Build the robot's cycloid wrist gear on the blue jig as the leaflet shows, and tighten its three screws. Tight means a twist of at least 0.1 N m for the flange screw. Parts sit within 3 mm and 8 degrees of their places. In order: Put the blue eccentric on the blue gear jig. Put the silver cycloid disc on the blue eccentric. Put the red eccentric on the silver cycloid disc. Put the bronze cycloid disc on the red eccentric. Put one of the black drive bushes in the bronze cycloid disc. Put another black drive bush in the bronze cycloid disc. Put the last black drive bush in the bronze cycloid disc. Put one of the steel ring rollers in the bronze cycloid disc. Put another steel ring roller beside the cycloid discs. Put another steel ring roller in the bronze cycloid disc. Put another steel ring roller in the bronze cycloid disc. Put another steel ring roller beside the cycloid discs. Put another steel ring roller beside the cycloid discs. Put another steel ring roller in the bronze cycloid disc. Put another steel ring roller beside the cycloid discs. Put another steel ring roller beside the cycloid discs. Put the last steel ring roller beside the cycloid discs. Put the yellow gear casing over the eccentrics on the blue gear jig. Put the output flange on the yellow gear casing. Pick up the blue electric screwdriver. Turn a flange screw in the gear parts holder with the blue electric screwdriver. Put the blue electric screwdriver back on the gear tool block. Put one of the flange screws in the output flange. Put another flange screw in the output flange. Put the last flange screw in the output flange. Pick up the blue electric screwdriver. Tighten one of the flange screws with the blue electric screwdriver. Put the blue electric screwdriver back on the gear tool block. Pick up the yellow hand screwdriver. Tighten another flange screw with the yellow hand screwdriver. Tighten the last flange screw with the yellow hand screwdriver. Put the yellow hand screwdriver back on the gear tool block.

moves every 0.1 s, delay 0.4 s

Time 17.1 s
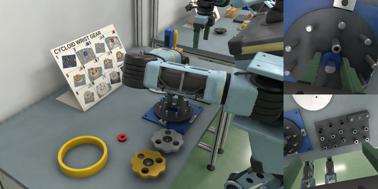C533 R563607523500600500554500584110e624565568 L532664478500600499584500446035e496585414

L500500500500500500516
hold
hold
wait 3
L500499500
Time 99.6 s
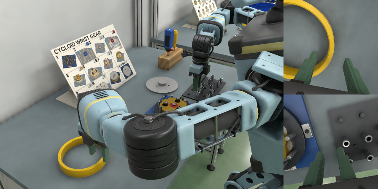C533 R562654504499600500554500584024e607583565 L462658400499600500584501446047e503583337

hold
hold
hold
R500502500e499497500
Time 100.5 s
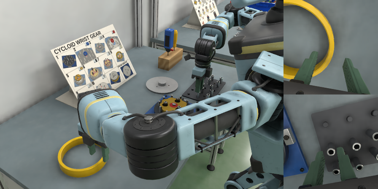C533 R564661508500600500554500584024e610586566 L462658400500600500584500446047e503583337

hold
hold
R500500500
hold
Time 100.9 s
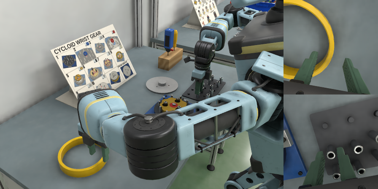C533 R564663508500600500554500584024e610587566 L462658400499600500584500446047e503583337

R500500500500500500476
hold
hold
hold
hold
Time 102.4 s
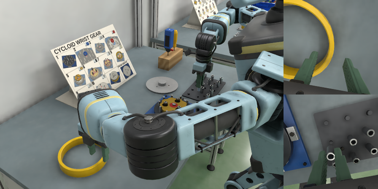C533 R563651507500600500554500584015e610581566 L462657400499600500584501446047e503583337

R471499469
R471500469
R471500469e467500473
R470499468
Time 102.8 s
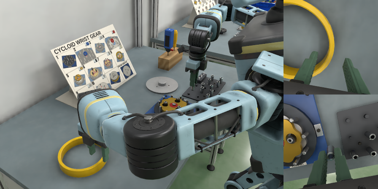C533 R552646495500600500554499584015e594578558 L462658400500600500584500446047e503583337

R470499467
R469498468
R470500469
R473502471
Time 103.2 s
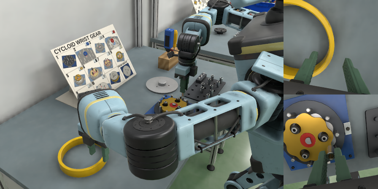C533 R539646481501600500554500584015e579579545 L462658399500600500584500446047e503584337

R478505475
R487510485
R495514494e497505493
R499510499
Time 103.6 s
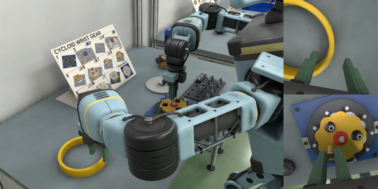C533 R526646467501600500554499584015e568580531 L462658400499600500584501446047e503584337

R500503501
hold
hold
hold
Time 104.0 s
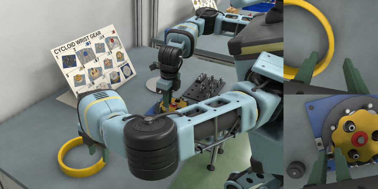C533 R523650463500600500554500584015e566582526 L462657400499600500584501446047e503583337

hold
R501500500
R501501499
R501502499
R501503500
R500503500
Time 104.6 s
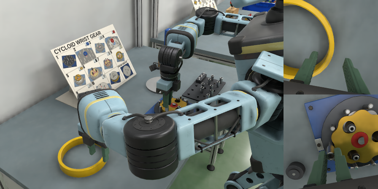C533 R523651463500600500554500584015e566582526 L462658400500600500584500446047e503583337

R500502500
R501503500
R501503499
R501504499
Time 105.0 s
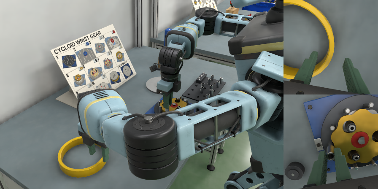C533 R523652463500600500554500584015e566583526 L462658400499600500584501446047e503583337

R501505499
R501505500
R501505500
R501505500
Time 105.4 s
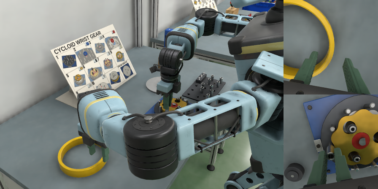C533 R523653463500600500554500584015e566584526 L462658400500600500584500446047e503583337

R501505500
R501506500
R500506500
R500505500
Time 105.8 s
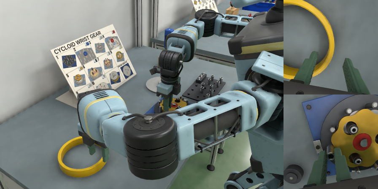C533 R523655463499600500554500584015e566585526 L462658400500600500584500446047e503583337

R501505500
R501506500
R501505500
hold
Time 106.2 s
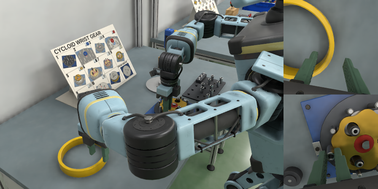C533 R523657463500600500554500584015e566586526 L462658400500600500584500446047e503583337

R501501500
hold
hold
R500500500
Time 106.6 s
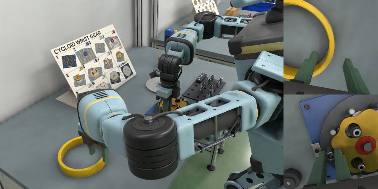C533 R523659463500600500554500584015e566587526 L462658400500600500584500446047e503583337

hold
hold
hold
R500500500500500500514
R500500500500500500509
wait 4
R501497500
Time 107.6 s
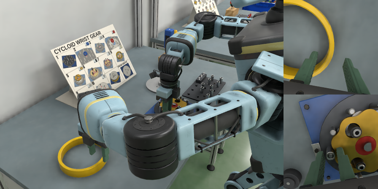C533 R523659463500600500554500584024e566587525 L462658400499600500584501446047e503583337

R501491501
R506486504
R516488511
R526493519
R532497525
R535499527
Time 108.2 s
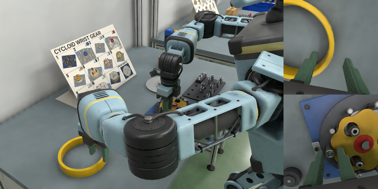C533 R524655464500600500554500584024e566585527 L462658399500600500584501446047e503583337

R536500527
R536499526
R537500526
R537500526e531495528
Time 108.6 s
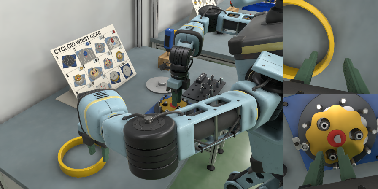C533 R537653474500600500554500584024e574583540 L462658400500600500584501446047e503583337

R537500527
R537500527
R537501528
R535502526
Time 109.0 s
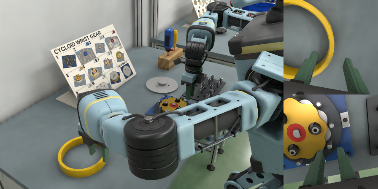C533 R553653485499600500554500584024e587581553 L462658400500600500584501446047e503583337

R531507521e535501517
R523512515
R511515508
R503515503
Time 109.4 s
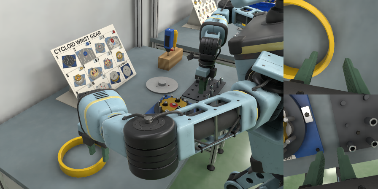C533 R569654497499600500554500584024e604581564 L462658400500600500584501446047e503583337

R500509500
hold
hold
R499502500
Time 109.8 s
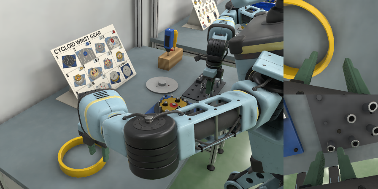C533 R575659501500600500554500584024e611584567 L462658400500600500584500446047e503583337

R499504501
R499506501
R500508501
R500507501
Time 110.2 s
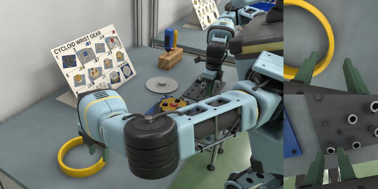C533 R575660501500600500554500584024e611585566 L462658400499600500584501446047e503583337

R500505501
hold
R500501500
hold
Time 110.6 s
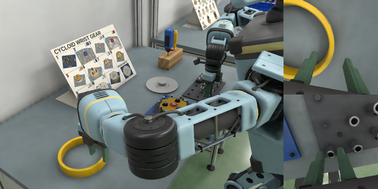C533 R575663502500600500554500584024e611587566 L462658400500600500584500446047e503583337

hold
R500500500500500500476
hold
hold
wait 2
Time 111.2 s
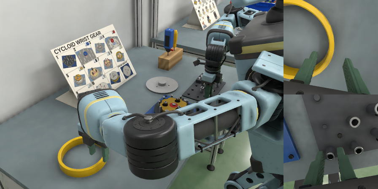C533 R575664502500600500554500584023e611587566 L462658400499600500584501446047e503583337

hold
R500493500
R500484500
R500476501
R499471500e503480501
R492470494
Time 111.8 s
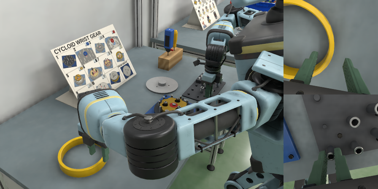C533 R575664502500600500554500584015e611587567 L462658400500600500584500446047e503583337

R484474486
R476484477
R472494472
R471499470e460497476
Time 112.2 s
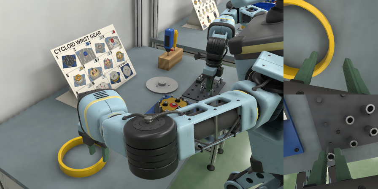C533 R574653502500600500554500584015e611579566 L462658400500600500584500446047e503583337

R470499470
R470498470
R471498470
R470497470
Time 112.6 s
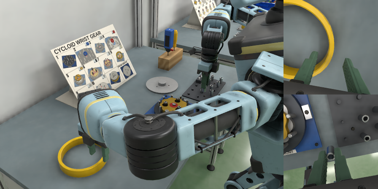C533 R564647492500600500554500584015e595577558 L462658400500600500584500446047e503583337

R470498471
R470499471e474499471
R470499472
R473502474
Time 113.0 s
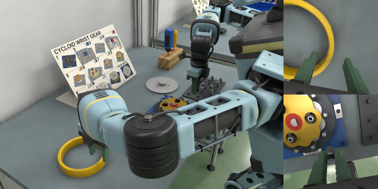C533 R551646478500600500554500584015e580577546 L462658400500600500584500446047e503583337

R477504477
R487511486
R495514495
R499510500
